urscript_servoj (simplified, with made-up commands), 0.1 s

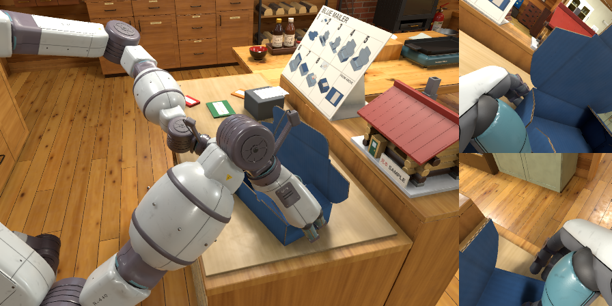R joints 62 23 -8 104 16 -103 97, 825 -294 872, 39 50 -78, 30 -86 -41, 45, tips 22 24 153, 30 90 154, 6 90 154. L joints 104 35 -106 103 160 39 -1, 787 -98 820, 28 -89 -37, -96 -29 -1, 119, tips 22 14 150, 30 -136 148, 6 -135 153. Torso joints 384. Base. Camera 538 -760 1388, 21 79 -57, 96 -26 -1
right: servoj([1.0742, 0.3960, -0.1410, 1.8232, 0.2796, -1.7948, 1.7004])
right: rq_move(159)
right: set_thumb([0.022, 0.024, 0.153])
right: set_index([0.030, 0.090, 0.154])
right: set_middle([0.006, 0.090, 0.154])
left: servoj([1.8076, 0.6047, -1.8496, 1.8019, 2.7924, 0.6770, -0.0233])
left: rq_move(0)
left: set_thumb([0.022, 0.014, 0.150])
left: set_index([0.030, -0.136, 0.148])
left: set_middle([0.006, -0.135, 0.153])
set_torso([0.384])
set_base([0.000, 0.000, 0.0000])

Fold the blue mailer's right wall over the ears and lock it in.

right: servoj([1.0717, 0.3959, -0.1532, 1.8208, 0.2682, -1.7960, 1.7002])
right: rq_move(156)
right: set_thumb([0.020, 0.023, 0.153])
left: servoj([1.8102, 0.6029, -1.8509, 1.7981, 2.8031, 0.6694, -0.0218])
left: rq_move(10)
left: set_thumb([0.022, -0.002, 0.153])
left: set_index([0.029, -0.130, 0.150])
left: set_middle([0.006, -0.118, 0.155])
set_base([0.000, 0.000, -0.0002])
